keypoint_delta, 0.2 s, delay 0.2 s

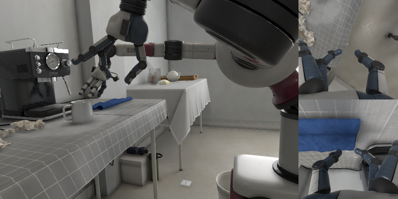R -273 127 1050, -36 93 9, -31 -3 -95, 32, tips 0 -26 145, 23 103 129, 0 24 147, -23 103 129. L -77 16 524, -30 93 22, 95 32 -3, 33, tips 0 26 145, 23 -101 131, 0 -24 146, -23 -102 129. Camera 948, -1 16 99, 100 5 0

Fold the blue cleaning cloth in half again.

R496543502508503501505503493t500500500i500500500m500500500r500500500 L500500500504502500496499501t500500500i500498498m500500500r500500500
